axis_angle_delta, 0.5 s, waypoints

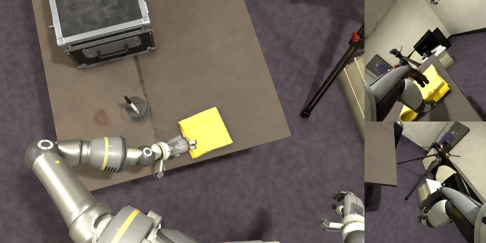R 630 -305 254, 0 0 -100, 100 0 0, 11, tips 12 28 105, 20 51 105, 5 51 105, -8 34 55, -18 33 50. L 571 174 48, 27 -22 -94, -73 59 -35, 37, tips 12 -14 104, 20 -64 105, 6 -64 105, -8 -34 55, -18 -32 50. Camera 451 115 1181, 17 11 -98, 50 -87 -1

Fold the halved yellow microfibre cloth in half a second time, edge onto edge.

right position: 0.0 0.0 0.0; rotation: -0.46 0.57 0.68 0.2; gripper: 1.1; thumb: 0.0 0.0 0.0; index: 0.0 0.0 0.0; middle: 0.0 0.0 0.0; ring: 0.0 0.0 -0.1; little: 0.0 -0.1 0.0
left position: 1.5 2.9 -0.5; rotation: -0.62 -0.78 -0.01 8.0; gripper: 3.7; thumb: 0.0 0.0 0.0; index: 0.0 0.0 0.0; middle: 0.0 0.0 0.0; ring: 0.0 0.0 -0.1; little: 0.0 0.0 0.0
